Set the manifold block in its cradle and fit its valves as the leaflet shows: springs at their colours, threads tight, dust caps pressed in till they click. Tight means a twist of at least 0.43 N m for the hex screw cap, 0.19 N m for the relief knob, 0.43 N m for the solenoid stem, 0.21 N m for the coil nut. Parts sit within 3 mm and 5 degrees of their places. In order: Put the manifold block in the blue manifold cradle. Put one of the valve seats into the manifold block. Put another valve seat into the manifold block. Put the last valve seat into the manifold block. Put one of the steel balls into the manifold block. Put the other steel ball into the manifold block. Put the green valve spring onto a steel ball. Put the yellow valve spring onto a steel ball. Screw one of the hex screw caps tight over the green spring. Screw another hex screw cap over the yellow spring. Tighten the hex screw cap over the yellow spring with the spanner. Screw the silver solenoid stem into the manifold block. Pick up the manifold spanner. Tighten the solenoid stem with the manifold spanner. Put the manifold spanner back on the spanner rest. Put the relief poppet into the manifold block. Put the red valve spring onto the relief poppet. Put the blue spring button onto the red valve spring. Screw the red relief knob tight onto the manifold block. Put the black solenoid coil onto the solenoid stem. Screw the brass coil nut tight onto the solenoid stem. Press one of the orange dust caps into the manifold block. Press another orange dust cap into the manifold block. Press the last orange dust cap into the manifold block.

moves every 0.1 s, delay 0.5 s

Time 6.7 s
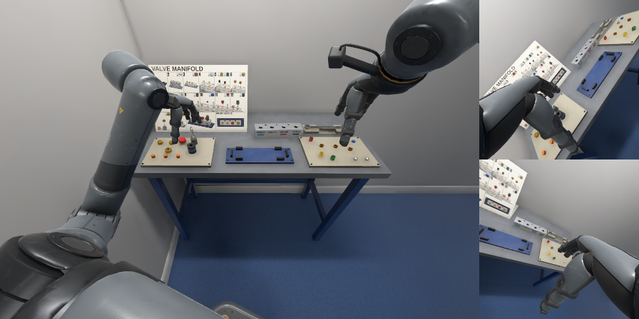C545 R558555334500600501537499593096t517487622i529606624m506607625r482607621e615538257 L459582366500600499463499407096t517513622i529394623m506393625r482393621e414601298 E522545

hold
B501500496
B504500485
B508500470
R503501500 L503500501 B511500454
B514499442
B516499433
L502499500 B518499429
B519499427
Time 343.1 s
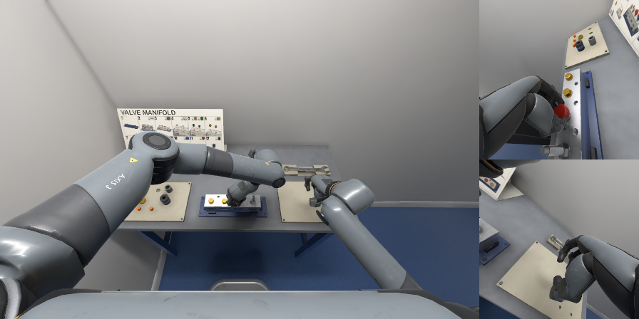C552 R567651328500600500499500600016t517524607i526569609m506544575r487540566e599608219 L499667332500600500587500550027t517476623i525432625m506432624r486458556e454573310 E500552

L499500500500460500500t500501500i500498500r500501504
L498500500500447500500m500499500r500502506
L498500500500444499500r500502507e477506500
L498500501500443499500r500501505
L498500500499443499500r500500504
L499500499499443499500e453502494
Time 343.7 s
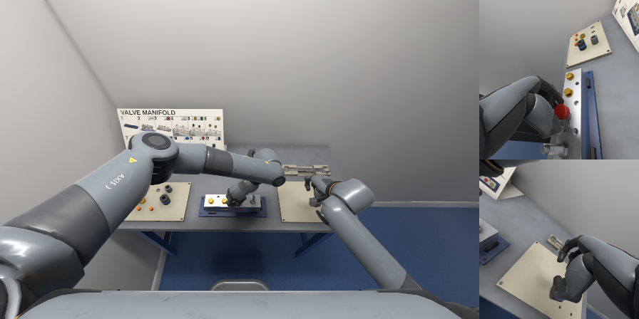C552 R567650328500600500499500600016t517524607i526569609m506544575r487540566e599608219 L499667332500600500582500558034t517479623i526428625m506428625r486458556e454574309 E500552

L499499499500443499500
L500499500500442499500e446497487
L500500499500443499500
L500500499500448499500
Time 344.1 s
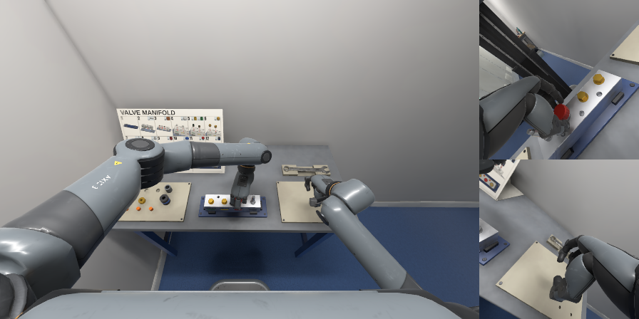C552 R567651328500600500499500600016t517524607i526569609m506544575r487540566e599608219 L498667331500600501514499599035t517479623i526427625m506427625r487460564e445577308 E500552

L500500498500456499500e466490487
L501500499501461499500
L501499499501464499500e477501485
L502499498500465499500e477519475
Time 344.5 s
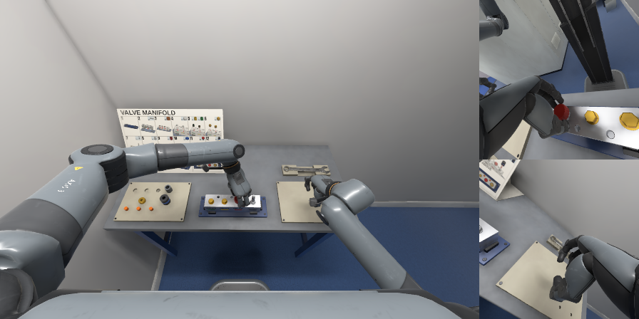C552 R567651328500600500499500600016t517524607i526569609m506544575r487540566e599608219 L498667331499600500435499576035t517479623i526427625m506427625r487460566e424577305 E500552

L502500497500466499500
L502500498501465499500
L501500499502460499500
L501500500502454500500
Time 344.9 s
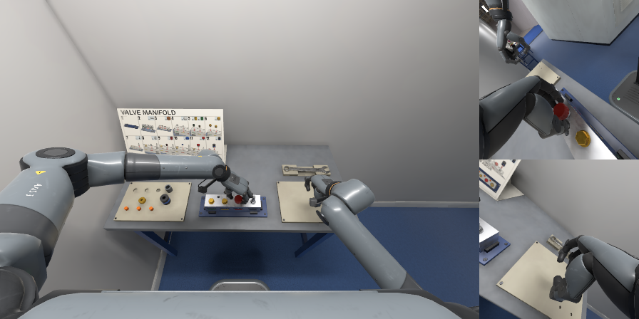C552 R567650328500600500499500600016t517524607i526569609m506544575r487540566e599608219 L498667332499600500401499516035t517479623i526427625m506427625r487460566e409573300 E500552

L501499500501448500500
L501499500501444500500
L501500501502443501500
L501500501501442501500e553536473
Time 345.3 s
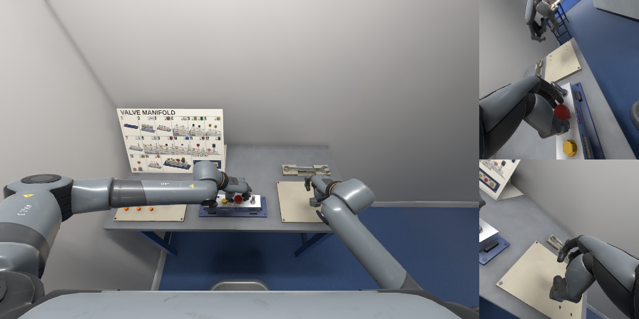C552 R567650328500600500499500600016t517524607i526569609m506544575r487540566e599608219 L499667331499600498406499465035t517479623i526427625m506427625r487460566e402585287 E500552

L501500500501442501500
L501500500501442501500e561518493
L501500500500443501500e562510501
L501499500500446501500
